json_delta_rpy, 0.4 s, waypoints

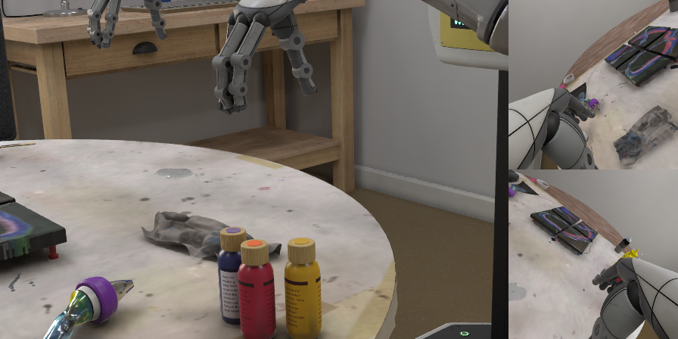R 548 -439 212, 0 0 -100, 100 0 0, 104, tips 9 -10 133, 25 112 135, 7 113 135, -11 113 131. L 693 106 194, 0 1 -100, -100 -2 0, 101, tips 9 8 134, 25 -107 136, 6 -112 135, -11 -112 131. Camera 1280 832 357, -59 -76 -26, -78 62 -5

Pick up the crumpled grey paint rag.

{"right": {"position": {"x": -0.2, "y": 0.0, "z": 0.1}, "rotation": {"roll": 0.0, "pitch": -0.1, "yaw": 0.0}}, "left": {"position": {"x": 25.8, "y": -44.6, "z": -33.2}, "rotation": {"roll": -0.1, "pitch": -0.4, "yaw": 1.1}, "grip": 0.95, "thumb": {"thumb_x": 0.2, "thumb_y": -5.2, "thumb_z": 1.1}, "index": {"index_x": -0.1, "index_y": -2.0, "index_z": -1.0}, "middle": {"middle_x": 0.0, "middle_y": 2.0, "middle_z": 0.0}, "ring": {"ring_x": 0.0, "ring_y": 2.3, "ring_z": 0.0}}}
